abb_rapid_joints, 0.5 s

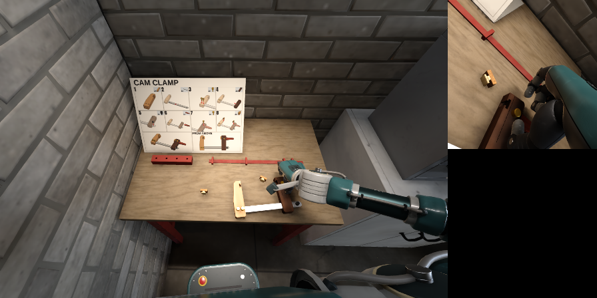R joints 26 73 -68 125 11 -55 73, 402 -249 39, 1 -7 -100, 100 3 1, 22, tips 17 21 107, 17 73 108, 7 43 74, -10 40 66, -21 39 59. Torso joints 795. Base. Head -5 55. Camera 123 -11 675, 57 -4 -82, -8 -100 0
MoveAbsJ [26.5,73.1,-68.5,125.2,11.3,-54.9,73.1], vmax, fine, tool0;
g_MoveTo 22.5;
Set_thumb [16.6,20.7,106.8];
Set_index [16.9,73.1,107.8];
Set_middle [6.5,43.3,74.1];
Set_ring [-9.9,40.1,65.7];
Set_little [-21.4,38.7,59.5];
Set_torso [794.6];
Set_base [0.0,0.0,0.0];
Set_head [-4.7,55.2];

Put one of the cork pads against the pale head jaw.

MoveAbsJ [41.0,72.6,-77.4,118.3,40.1,-34.4,28.5], vmax, fine, tool0;
Set_thumb [16.6,20.8,106.8];
Set_index [16.9,73.2,107.7];
Set_middle [6.5,43.3,74.2];
Set_ring [-10.0,40.6,65.3];
Set_little [-20.8,38.8,59.1];
Set_base [-0.1,0.0,0.0];
